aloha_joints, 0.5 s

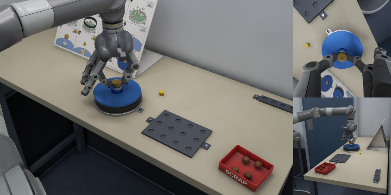R joints -69 80 -88 82 45 109 169, 627 285 83, 0 0 -100, -79 61 0, 27, tips 0 -27 176, 30 104 173, 0 23 178, -30 99 175. Torso joints 754. Camera -36 -309 701, 64 46 -61, 58 -81 0
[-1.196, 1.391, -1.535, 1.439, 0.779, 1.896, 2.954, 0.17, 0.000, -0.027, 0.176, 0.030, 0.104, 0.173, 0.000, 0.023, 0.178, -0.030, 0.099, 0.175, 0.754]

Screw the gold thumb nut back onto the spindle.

[-1.194, 1.332, -1.467, 1.441, 0.750, 1.814, 2.564, 0.25, 0.000, -0.031, 0.176, 0.030, 0.108, 0.170, 0.000, 0.029, 0.178, -0.030, 0.106, 0.171, 0.754]
